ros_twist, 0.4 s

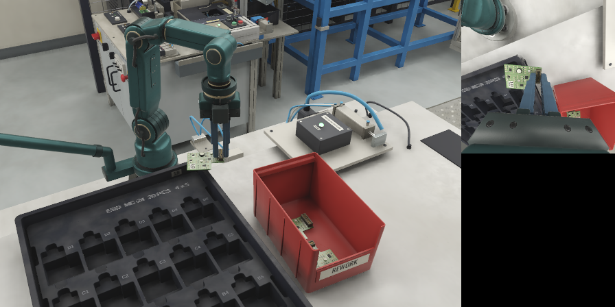R 185 94 114, 0 0 -100, 42 91 0, 10. Camera 893 -258 712, -70 37 -61, 47 88 0

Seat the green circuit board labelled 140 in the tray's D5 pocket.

twist: {linear: {x: 0.031, y: -0.063, z: -0.001}, angular: {x: -0.02, y: 0.00, z: 1.17}}
gripper: {position: 0.006}
